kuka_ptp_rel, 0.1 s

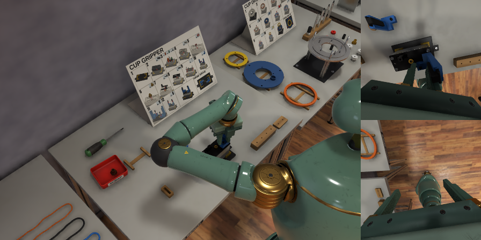R joints 143 84 -113 131 -119 129 -128, 330 -360 233, 0 0 -100, -77 -64 0, 110. L joints 96 58 -87 126 -127 112 36, 398 234 127, 0 0 -100, 7 -100 0, 25. Torso joints 306. Base. Camera -325 598 1184, 62 -17 -76, -26 -97 0

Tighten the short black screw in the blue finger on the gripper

L: PTP_REL {A1 -0.17, A2 0.25, A3 -0.10, A4 0.06, A5 -0.08, A6 -0.21, A7 -0.07}
L: GRIP(15.4)
